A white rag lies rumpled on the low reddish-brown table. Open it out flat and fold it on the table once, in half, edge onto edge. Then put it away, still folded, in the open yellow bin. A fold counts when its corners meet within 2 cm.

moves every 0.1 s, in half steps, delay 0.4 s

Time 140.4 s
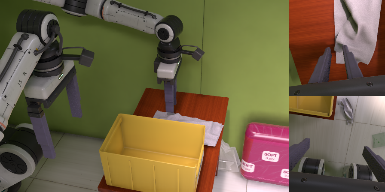C536 R452643410500600500473500404128e422606348 L515685482501600500477500403027e449606516

hold
hold
hold
L500500500500500500493
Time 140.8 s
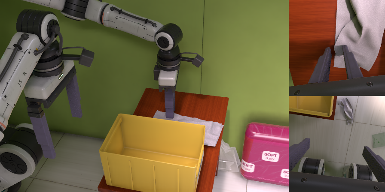C536 R452643410500600500473500404128e422606348 L515690482500600500483500401027e448608515

L500500500500500500493
L500500500500500500495
hold
hold
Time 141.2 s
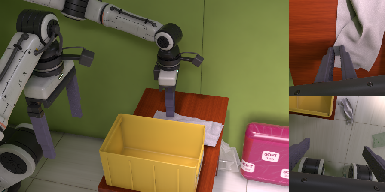C536 R452643410500600500473500404128e422606348 L515690482500600500483500401014e448608515

hold
hold
hold
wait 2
L496490502500496500500
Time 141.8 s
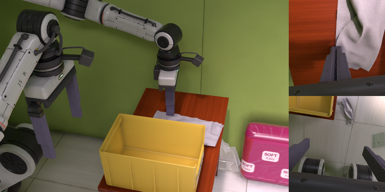C536 R452643410500600500473500404128e422606348 L515690482500600500483500401001e448608515

L493478504500492500500
L489472506500488500500
L483474507500482500500
L482476510500480500500
L482480510499480503500
L489490504499488503500
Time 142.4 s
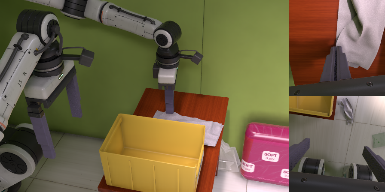C536 R452643410500600500473500404128e422606348 L514687483501600500486500401001e448607517

hold
hold
L500500500
L498500501500498500500
